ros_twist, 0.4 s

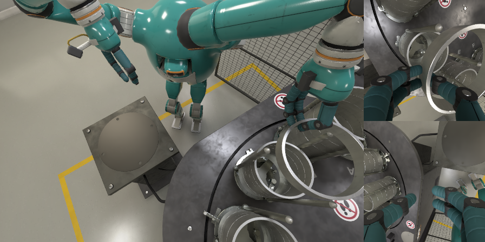R 422 -26 487, 21 31 -93, -53 -76 -37, 24, tips 0 -21 145, 12 20 147, -12 20 147. L 474 400 492, 33 16 -93, 83 43 36, 2, tips 0 8 145, 12 -10 146, -12 -10 146. Camera 668 199 853, -37 -15 -92, -23 97 -6

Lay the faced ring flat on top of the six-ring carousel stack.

right_twist: {linear: {x: 0.000, y: 0.000, z: 0.000}, angular: {x: 0.00, y: 0.00, z: 0.00}}
right_gripper: {position: 0.024}
right_thumb: {thumb_x: 0.000, thumb_y: 0.000, thumb_z: 0.000}
right_index: {index_x: 0.000, index_y: 0.000, index_z: 0.000}
right_middle: {middle_x: 0.000, middle_y: 0.000, middle_z: 0.000}
left_twist: {linear: {x: 0.006, y: -0.003, z: -0.043}, angular: {x: -0.02, y: -0.01, z: 0.00}}
left_gripper: {position: 0.000}
left_thumb: {thumb_x: 0.000, thumb_y: 0.000, thumb_z: 0.000}
left_index: {index_x: 0.000, index_y: 0.000, index_z: 0.000}
left_middle: {middle_x: 0.000, middle_y: 0.000, middle_z: 0.000}
